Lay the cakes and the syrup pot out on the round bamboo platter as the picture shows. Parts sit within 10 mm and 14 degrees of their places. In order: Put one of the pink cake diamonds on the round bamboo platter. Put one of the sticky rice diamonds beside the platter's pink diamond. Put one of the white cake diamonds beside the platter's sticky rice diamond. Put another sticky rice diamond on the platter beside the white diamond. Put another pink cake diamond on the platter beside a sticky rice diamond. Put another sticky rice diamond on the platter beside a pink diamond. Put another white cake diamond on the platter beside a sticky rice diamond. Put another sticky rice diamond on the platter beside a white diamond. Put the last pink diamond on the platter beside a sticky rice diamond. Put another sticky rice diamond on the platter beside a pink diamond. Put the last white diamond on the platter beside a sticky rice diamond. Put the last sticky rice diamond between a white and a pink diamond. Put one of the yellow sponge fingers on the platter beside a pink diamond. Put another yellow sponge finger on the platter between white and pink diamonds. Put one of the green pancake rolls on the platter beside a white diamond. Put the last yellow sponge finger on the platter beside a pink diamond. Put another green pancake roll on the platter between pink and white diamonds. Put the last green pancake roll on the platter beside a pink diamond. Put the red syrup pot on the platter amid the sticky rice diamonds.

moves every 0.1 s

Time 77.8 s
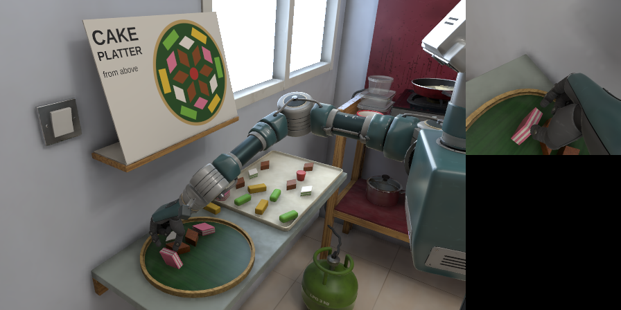C525 R458651433493600497405494530019t515523624i515571626m506544574r490540566l479539560e544578481

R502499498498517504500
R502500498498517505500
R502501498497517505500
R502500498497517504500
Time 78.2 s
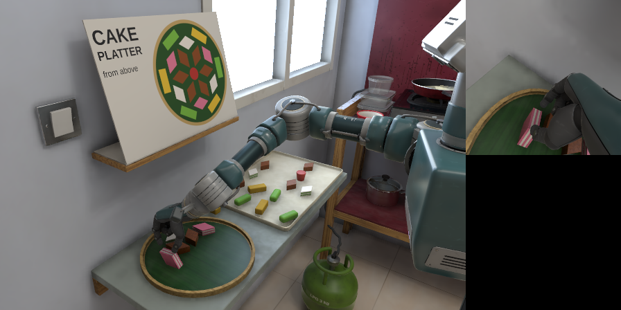C525 R459651432486599496416490553019t515523624i515570625m506544574r490540566l479539560e542580479

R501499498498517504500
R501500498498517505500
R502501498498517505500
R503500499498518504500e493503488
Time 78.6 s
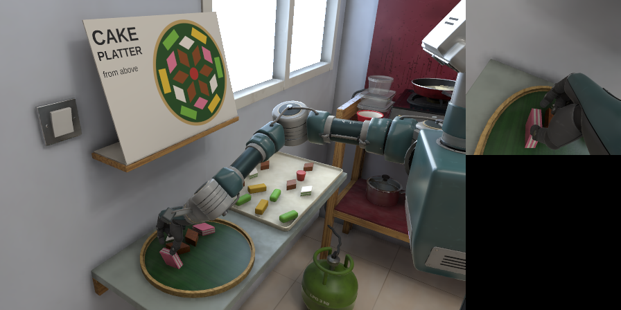C525 R458651432478597496433488573019t515523624i515570625m506544574r490540566l479539560e540582475

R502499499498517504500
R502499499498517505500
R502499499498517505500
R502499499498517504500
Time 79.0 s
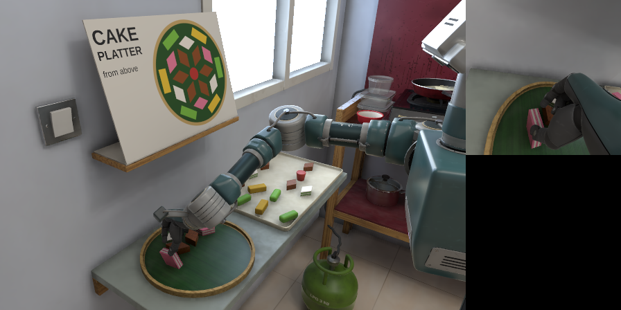C525 R459651432471596499452487587019t515523624i515570625m506544574r490540566l479539560e537584470

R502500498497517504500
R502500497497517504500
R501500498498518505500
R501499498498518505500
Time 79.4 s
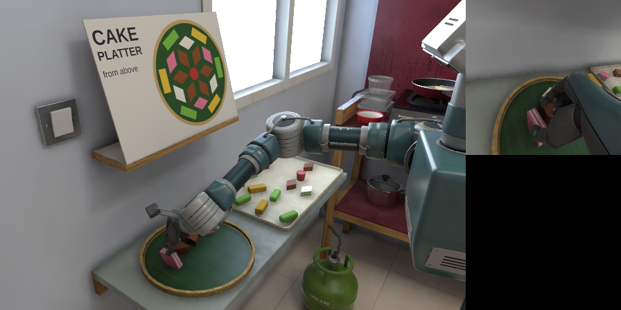C525 R459650432466594503477489597019t515523624i515570625m506544574r490540566l479539560e535587465

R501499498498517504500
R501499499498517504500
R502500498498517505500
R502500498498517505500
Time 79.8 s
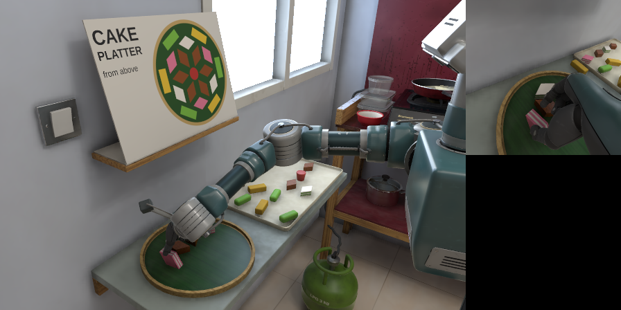C525 R459650432460591510507492599019t515523624i515570625m506544574r490540566l479539560e533590459

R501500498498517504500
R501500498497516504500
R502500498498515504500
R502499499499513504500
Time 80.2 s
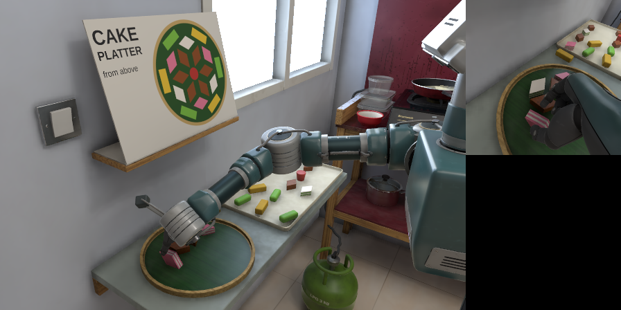C525 R459650432458589517531497595019t515523624i515570625m506544574r490540566l479539560e532592453

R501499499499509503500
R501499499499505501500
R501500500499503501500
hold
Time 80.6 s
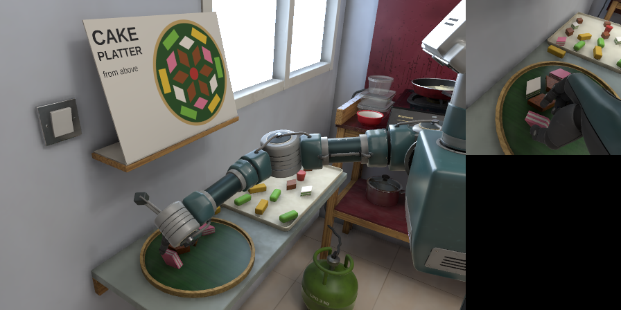C525 R459650433457588519540500591019t515523624i515570625m506544574r490540566l479539560e532593451

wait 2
R501500499
R501502499
R501505500
R502507501
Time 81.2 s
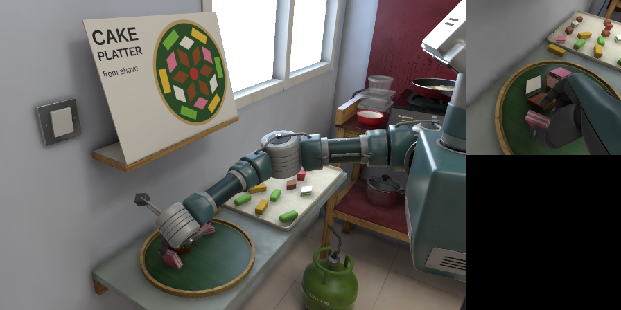C525 R459651433457588519541500591019t515523624i515570625m506544574r490540566l479539560e532594451

R502510500
R502511499
R502510499
R502507500
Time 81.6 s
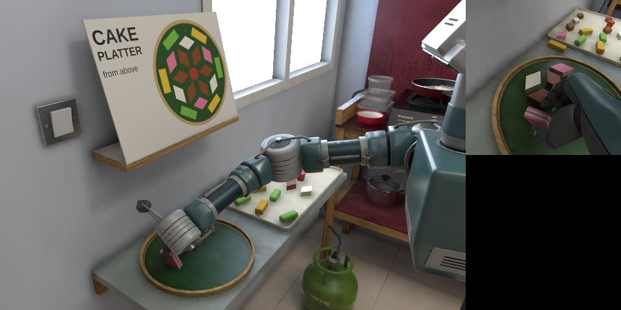C525 R460656433457588519541500591019t515523624i515570625m506544574r490540566l479539560e532596450

R501505500
hold
R501501499
hold
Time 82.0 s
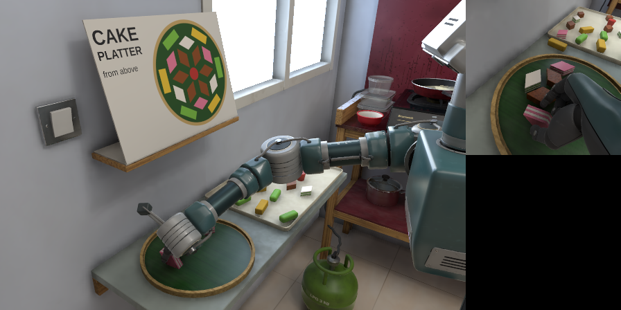C525 R460657433457588519541500591019t515523624i515570625m506544574r490540566l479539560e532597450

hold
hold
Rt501506500i500495500
Rt500511500i500490500
Rt500504499i500496499m500500499r500500499l500500499
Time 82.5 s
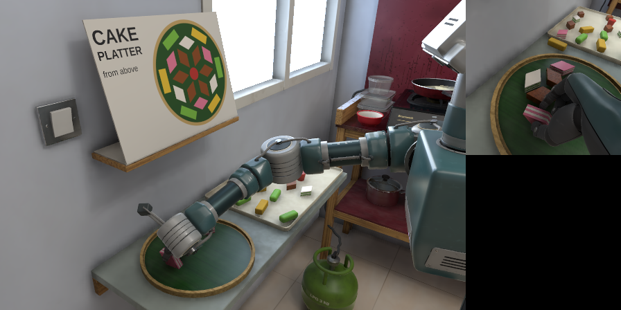C525 R460657433457588519541500591009t515530624i515564625m506544574r490540566l479539560e532597450

Rt500500501i500499500m499500500r500499500l501500500
Rt501500500i500498500
Rt501506499i501493499m500500499r500500499l500500499
Rt501507498i501492498m501500497r500500497l500500497
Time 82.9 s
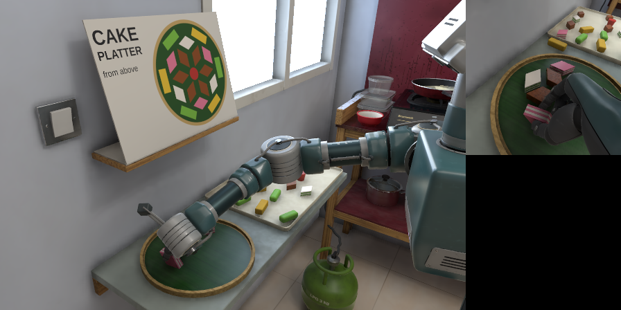C525 R460657433457588519541500591008t515530624i516562625m506544573r490540565l479539559e532597450

Rt500501500i500499500m500500501r500501500l500500501
Rt500505499i500496499m500499500r500501500l501500500
Rt500507498i501494498m500500497r500501498l500501498
Ri501493498m500500497l501500497
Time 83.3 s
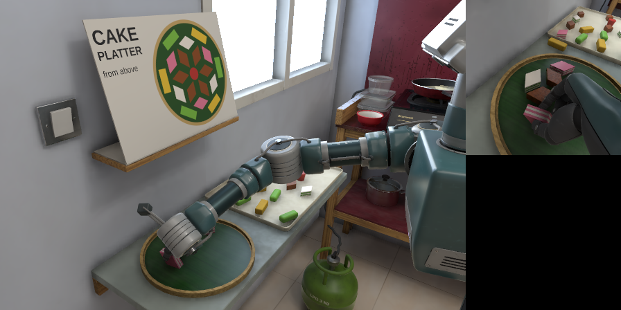C525 R460657433457588519541500591007t515531624i515562625m506543572r490541564l479540558e532597450

Rm500500497r500500497l500500498
Rm500500497r500500497l500500498
Rm500500497l500500498
Rm500500497r500500497l501501498
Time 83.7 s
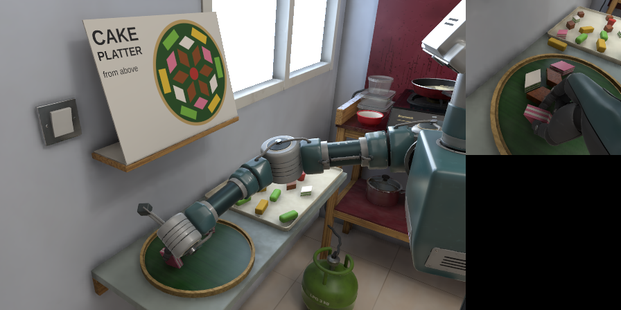C525 R460657433457588519541500591007t515531624i516562625m506544568r490541560l479540554e532597450

R501498499
R501497499t501507499m500501498r500501498l500501498
R500496499500501500500
R498496499
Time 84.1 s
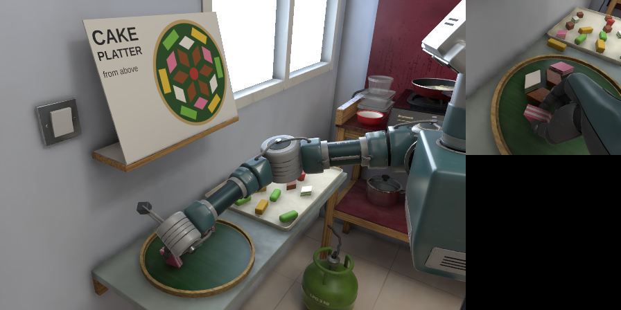C525 R460657433457588519541500591007t515531624i516562625m506544566r490541558l479541552e532597450

R496496497500502500500
R494497495500504500500
R493497494500507500500
R491498493500508500500
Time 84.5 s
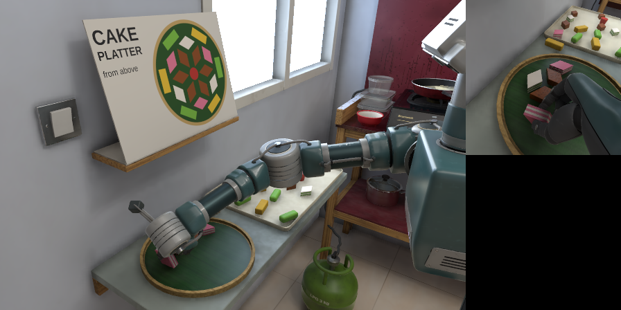C525 R457655431459588522548500588007t515531624i516562625m506545565r490542558l478541552e531596444

R490499493500508500500
R492500494500508500500
R494501495501506500500
R496502497
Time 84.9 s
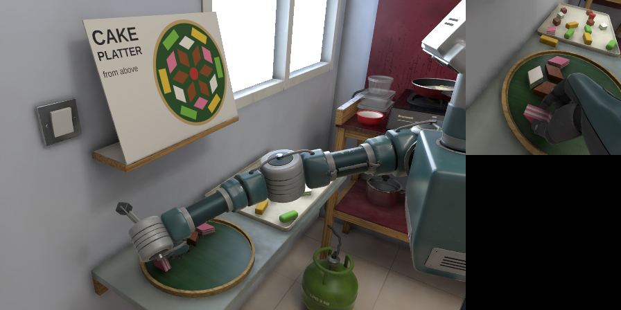C525 R453656429462589527557499582007t515531624i516562625m506545565r490542558l478541552e530597429

R499503498500501501500
R501503500
R502502500500500500500
hold
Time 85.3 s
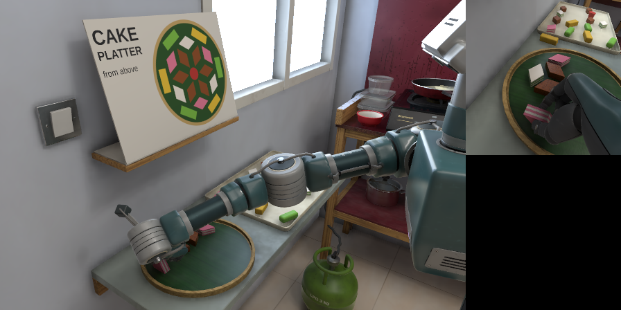C525 R453657429462589527557500582007t515531624i516562625m506545565r490542558l478541552e531598426

hold
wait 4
R502498501
hold
hold
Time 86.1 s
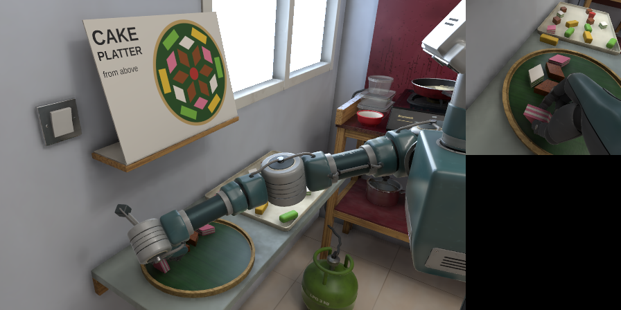C525 R453657429462588527557500582007t515531624i516562625m506545565r490542558l478541552e531598426

hold
R502501500
hold
R502501500
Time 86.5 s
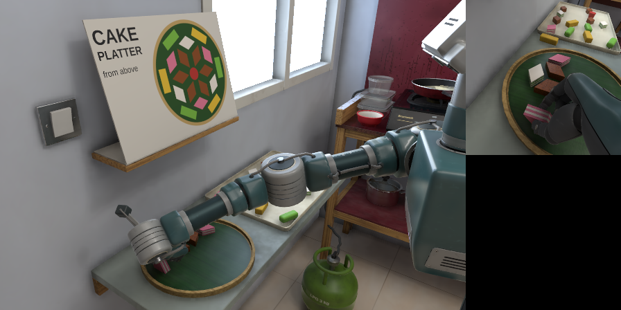C525 R453658429462589527557500582007t515531624i516562625m506545565r490542558l478541552e531598426

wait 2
Rt501505499i501495499m500500499r500501500
Rt500502500i500498500r500501500
Rt500499500i500501500m500500501r500499500
Rt500499500m500500501r500499500
Rt500498500i500502500
Rt500497500i500502500
Rt500494500i500506500m500500501r500500501l500500501
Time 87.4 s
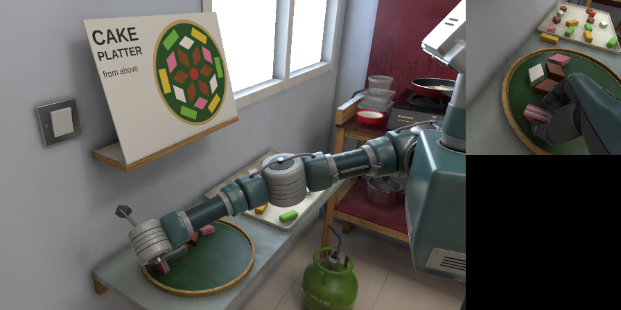C525 R453658429462589527557500582011t515528625i516564625m507545566r490541558l478541552e531598426

Rt500490500i500511500m500498504r500498503
Rt500486500i500515500m500499505r500499506l500498505
Rm500500506
Rl500500503
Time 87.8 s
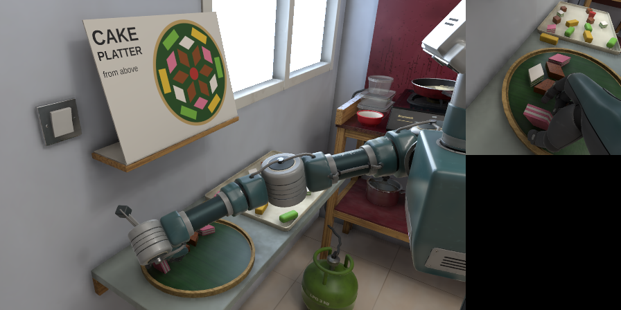C525 R453658429462589527557500582031t515515625i516579625m507543571r490540563l478539556e531598426

Rm500500503r500500502l501500502
Ri499501500r500500502
Rl500500502
hold
Rl500500501
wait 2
R503498502
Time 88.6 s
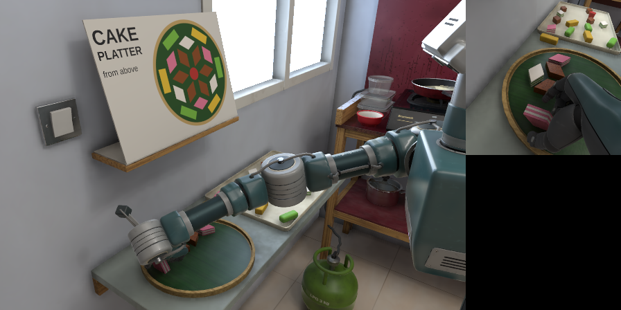C525 R453658429462589527557500582035t515512625i515581625m506543574r490540566l479539560e531598426

R505497505
R506497507
R506499507
R505499505
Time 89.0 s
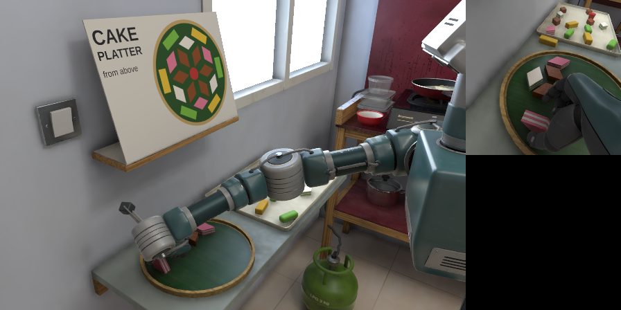C525 R454657432462588527557500582035t515512625i515581625m506543574r490540566l479539560e530598433

R504499504
R504498504
R504497505
R504496505
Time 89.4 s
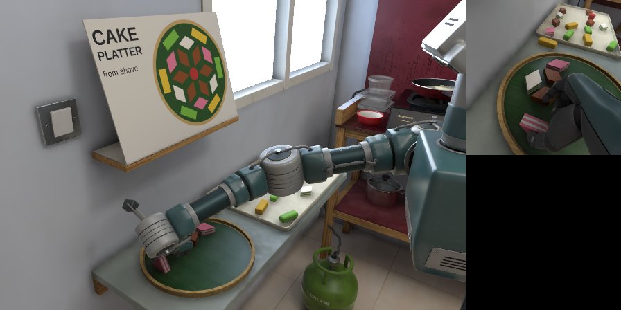C525 R456656434462588527557500582035t515512625i515581625m506543574r490540566l479539560e530597437

R504496504
R504496504
R504497504
R504498504
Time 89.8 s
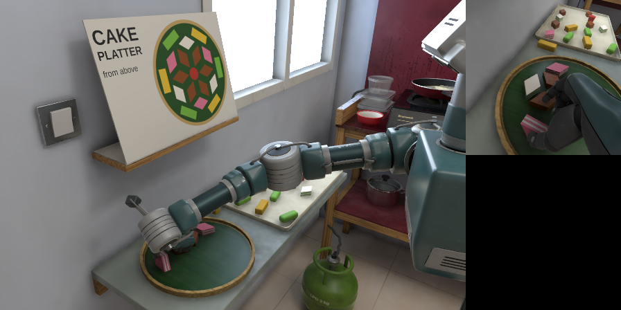C525 R457655436462588527557500582035t515512625i515581625m506543574r490540566l479539560e531596441

R505498504
R505498504
R504499504
R504500504
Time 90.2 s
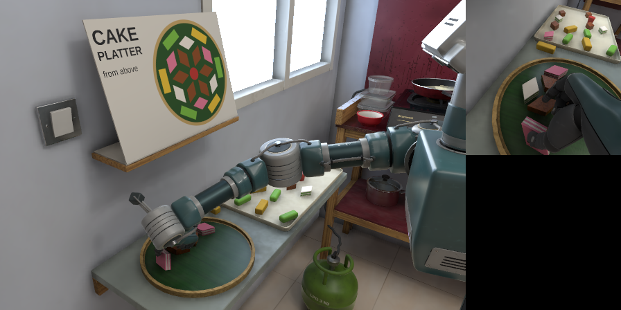C525 R458655438462588527557500582035t515512625i515581625m506543574r490540566l479539560e531596445

R504500503
hold
hold
hold
hold
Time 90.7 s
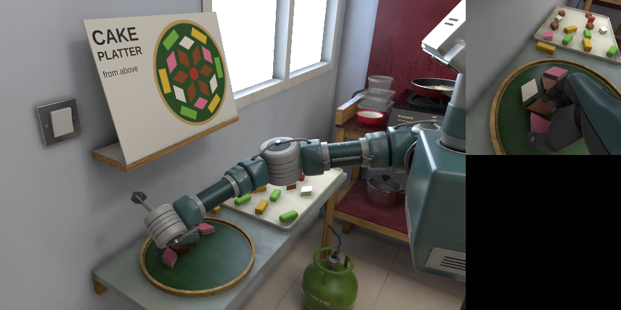C525 R459655439462589527557500582035t515512625i515581625m506543574r490540566l479539560e531596446

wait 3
R501498499i500499500
R501496499500498500500t500505500i501495500m500500499r500500499l500500499
R501495499501495499500t500502500i500498500m500500501r500500501l500499500
R501496500501492497500t500502500i500498500m500500501l501500500
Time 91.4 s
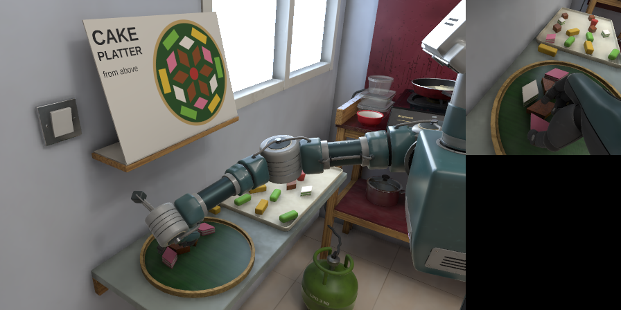C525 R459653439462589525553498585031t515515625i515578625m506543574r490540566l479539559e531595447

R501497500501488496500t500506499i500494499m500500498r500500499l500500499e502500511
R501498500502485496500t500501500i500498500m499500500r499500500l500501500
R501498500502484496500i500501500l500500501
R501497500502483496500m500500501r500500501l500500501
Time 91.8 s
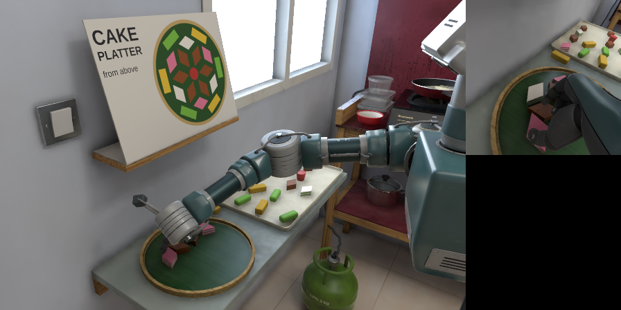C525 R459653439462591519533493594028t515517625i515577625m506543574r490540566l479539560e532594453

R501497499502483495500
R501497499502484495500
R501498499501484496500
R501499499501485496500
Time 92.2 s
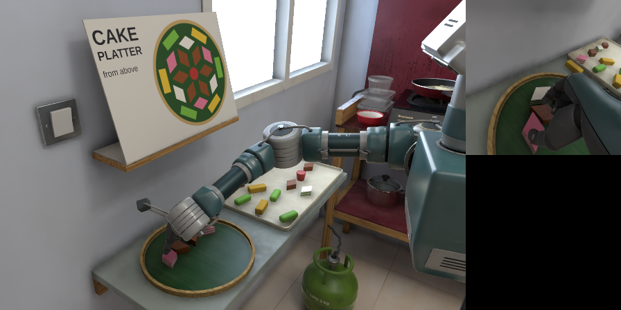C525 R459652438464592513511490599029t515516625i515577625m506543574r490540566l479539560e534591460

R500498499502485496500
R500498498502484496500
R500499499502484495500
R500500499502484495500
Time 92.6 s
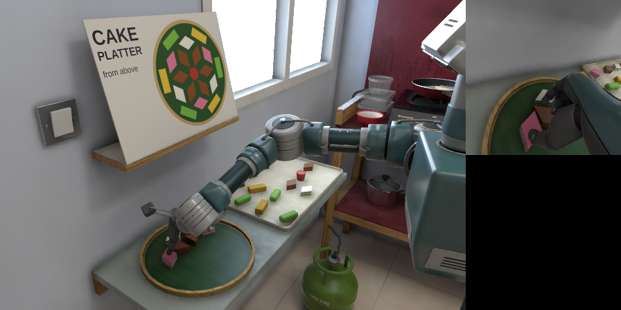C525 R459652438468594508487487598029t515516625i515577625m506543574r490540566l479539560e535588465

R500500499501483496500
R501500498501483496500
R501500499502483495500
R500499498502483495500
